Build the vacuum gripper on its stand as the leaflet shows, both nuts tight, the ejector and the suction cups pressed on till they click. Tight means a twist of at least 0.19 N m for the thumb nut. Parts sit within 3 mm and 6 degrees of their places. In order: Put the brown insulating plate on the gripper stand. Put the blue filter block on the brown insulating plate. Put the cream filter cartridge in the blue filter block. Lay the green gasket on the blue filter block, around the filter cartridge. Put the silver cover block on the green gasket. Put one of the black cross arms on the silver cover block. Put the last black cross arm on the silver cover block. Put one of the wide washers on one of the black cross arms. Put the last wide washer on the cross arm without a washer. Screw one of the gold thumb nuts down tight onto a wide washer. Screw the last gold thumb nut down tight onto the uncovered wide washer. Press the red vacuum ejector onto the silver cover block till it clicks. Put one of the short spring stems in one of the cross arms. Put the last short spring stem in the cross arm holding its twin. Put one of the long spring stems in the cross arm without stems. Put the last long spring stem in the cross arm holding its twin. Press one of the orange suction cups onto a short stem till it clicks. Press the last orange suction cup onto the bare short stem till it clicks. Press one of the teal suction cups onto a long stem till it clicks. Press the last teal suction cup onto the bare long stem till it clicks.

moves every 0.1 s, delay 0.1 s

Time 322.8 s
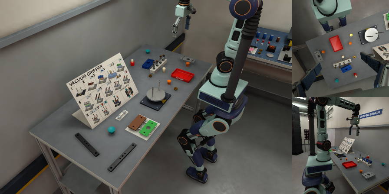C541 R557663596501600501439501421138e631598549

hold
B499502501
B496508505
B492516509
B488524513
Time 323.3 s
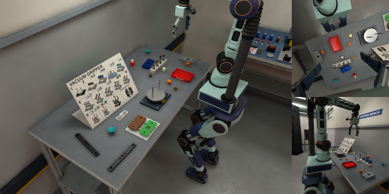C541 R555663591501600500440501420138e630598545

B486529515
B485531517
B485530517
B486527515
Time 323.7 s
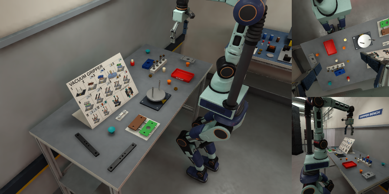C541 R550663573501600501444501417138e627598531

B489522512
B492515509
B496508505
hold
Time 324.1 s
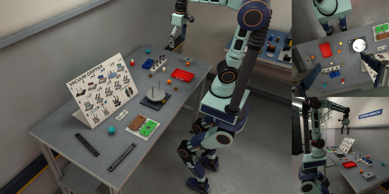C541 R548663563501600501446501416138e626598523

hold
hold
hold
hold
R500500500500500500460
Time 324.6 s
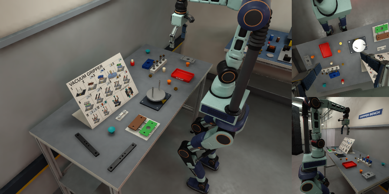C541 R548663563501600501446501416138e626598523

R500500500500500500460
R500500500500500500460
R500500500500500500460
R500500500500500500460
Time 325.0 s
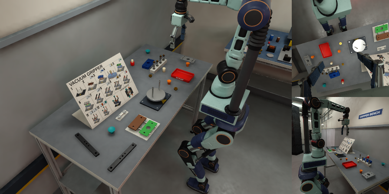C541 R548663563501600501446501416108e626598523

R500500500500500500464
hold
hold
hold
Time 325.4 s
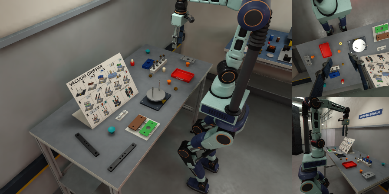C541 R548663563501600501446501416065e626598523

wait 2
R496501499500498500500
R488505496501495500500
R477509492502490499500
R466514487503486499500
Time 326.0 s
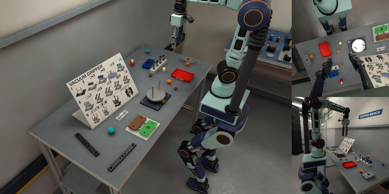C541 R544664562501600502451502413065e622598524

R457519481503482499500
R451524474503477500500
R445530466502474500500
R443537457502471499500
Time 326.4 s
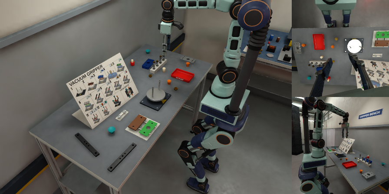C541 R524674553502600506480507402065e605598524

R444543449502469499500
R447549441501468500500
R452553434500467500500e453516483
R459556430499468500500e456519479
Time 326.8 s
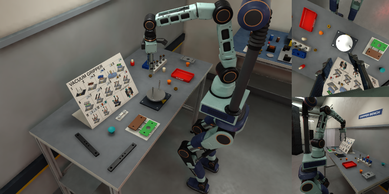C541 R501693530501600509526508404065e583604519

R467557428497469500500e460521478
R477554431497471500500e466522478
R485552433496474500500e470522478
R492547439496477500500
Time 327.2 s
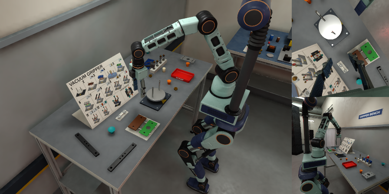C541 R488718499500600506566505425065e565615509

R497539451496481501500
R500530462497486501500
R501520473498491500500
R500511485498495500500
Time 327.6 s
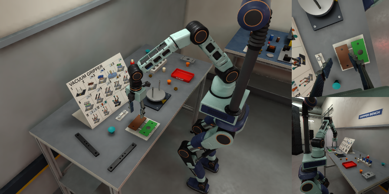C541 R486733479500600502583501444065e558621503

R500504495
hold
hold
R500500500
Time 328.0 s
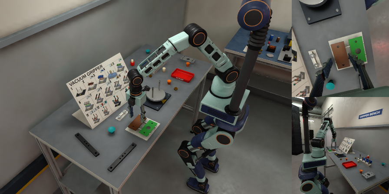C541 R486735477500600501584501446065e558622503

R500502500
R501509500500499500500
R502516499
R501517499
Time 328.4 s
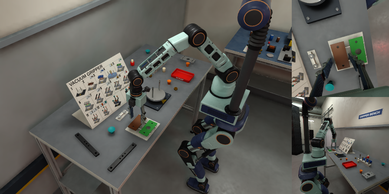C541 R487739477500600501585501447065e557623503

R501513499
R500506500
R500501500
R500500500500500500460
